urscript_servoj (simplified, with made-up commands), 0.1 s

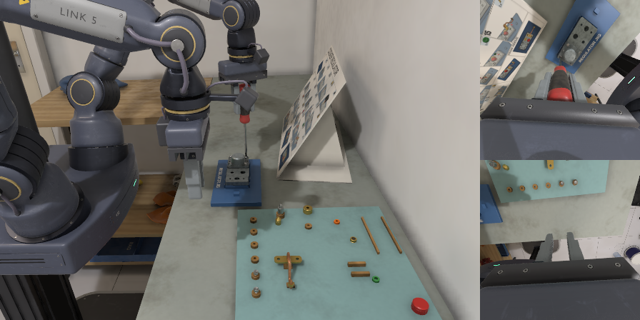R joints -6 9 -6 101 -20 71 6, 406 -276 1047, 0 0 -100, 1 -100 0, 24. L joints -6 29 20 88 -29 75 -30, 477 118 1031, 0 0 -100, -90 -44 0, 29. Torso joints 505. Base. Camera 498 -761 1350, -4 88 -47, 100 2 -4
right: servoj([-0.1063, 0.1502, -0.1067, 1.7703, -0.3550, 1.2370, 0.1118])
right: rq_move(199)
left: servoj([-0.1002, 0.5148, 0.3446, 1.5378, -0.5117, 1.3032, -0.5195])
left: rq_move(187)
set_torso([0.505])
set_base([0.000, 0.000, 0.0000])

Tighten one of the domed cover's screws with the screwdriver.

left: servoj([-0.0481, 0.5266, 0.4174, 1.5408, -0.5477, 1.3127, -0.7462])
left: rq_move(252)
